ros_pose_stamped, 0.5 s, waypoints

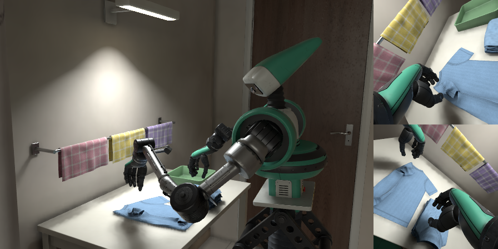R 349 -62 981, 1 0 -100, 100 -9 1, 32, tips 15 23 124, 21 70 125, 4 70 125, -12 71 122, -28 73 109. L 540 115 958, 5 2 -100, -72 70 -2, 31, tips 15 -24 124, 21 -70 125, 4 -70 125, -13 -71 121, -28 -72 109. Base. Camera -149 1234 1414, 39 -91 -15, -92 -40 1
right_pose: {position: {x: 0.3489, y: -0.0623, z: 0.9807}, orientation: {x: 0.738, y: 0.675, z: 0.005, w: 0.002}}
right_gripper: {position: 0.0317}
right_thumb: {thumb_x: 0.0150, thumb_y: 0.0232, thumb_z: 0.1244}
right_index: {index_x: 0.0210, index_y: 0.0701, index_z: 0.1253}
right_middle: {middle_x: 0.0037, middle_y: 0.0698, middle_z: 0.1253}
right_ring: {ring_x: -0.0123, ring_y: 0.0705, ring_z: 0.1219}
right_little: {little_x: -0.0278, little_y: 0.0727, little_z: 0.1088}
left_pose: {position: {x: 0.5399, y: 0.1152, z: 0.9577}, orientation: {x: -0.390, y: 0.920, z: -0.002, w: 0.026}}
left_gripper: {position: 0.0314}
left_thumb: {thumb_x: 0.0152, thumb_y: -0.0238, thumb_z: 0.1241}
left_index: {index_x: 0.0211, index_y: -0.0703, index_z: 0.1254}
left_middle: {middle_x: 0.0042, middle_y: -0.0701, middle_z: 0.1249}
left_ring: {ring_x: -0.0125, ring_y: -0.0708, ring_z: 0.1215}
left_little: {little_x: -0.0278, little_y: -0.0725, little_z: 0.1090}
base: {forward: 0.0000, left: 0.0000, turn_left: 0.000}

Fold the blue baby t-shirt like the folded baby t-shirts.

right_pose: {position: {x: 0.3490, y: -0.0623, z: 0.9807}, orientation: {x: 0.738, y: 0.675, z: 0.005, w: 0.002}}
right_gripper: {position: 0.0310}
right_thumb: {thumb_x: 0.0151, thumb_y: 0.0232, thumb_z: 0.1241}
right_ring: {ring_x: -0.0120, ring_y: 0.0707, ring_z: 0.1211}
right_little: {little_x: -0.0277, little_y: 0.0727, little_z: 0.1088}
left_pose: {position: {x: 0.5497, y: 0.1291, z: 0.9193}, orientation: {x: -0.142, y: 0.979, z: -0.139, w: -0.033}}
left_gripper: {position: 0.0315}
left_thumb: {thumb_x: 0.0152, thumb_y: -0.0231, thumb_z: 0.1241}
left_index: {index_x: 0.0207, index_y: -0.0700, index_z: 0.1249}
left_little: {little_x: -0.0277, little_y: -0.0725, little_z: 0.1090}
base: {forward: 0.0001, left: 0.0001, turn_left: 0.000}
